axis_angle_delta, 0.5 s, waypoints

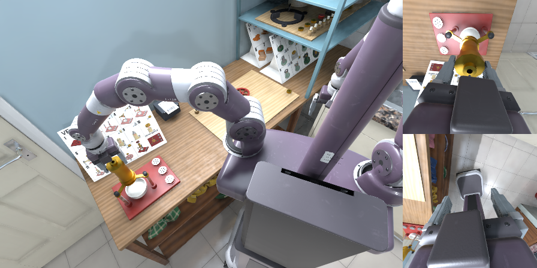R 369 -49 264, 0 0 -100, 0 -100 0, 94. L -143 630 266, 0 0 -100, -81 59 0, 66. Base. Camera -330 82 948, 51 34 -79, 43 -90 -12

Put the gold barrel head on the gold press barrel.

right position: 0.0 0.0 0.0
left position: 0.0 -0.1 0.9; gripper: 5.3
base: 0.0 0.0 0.0
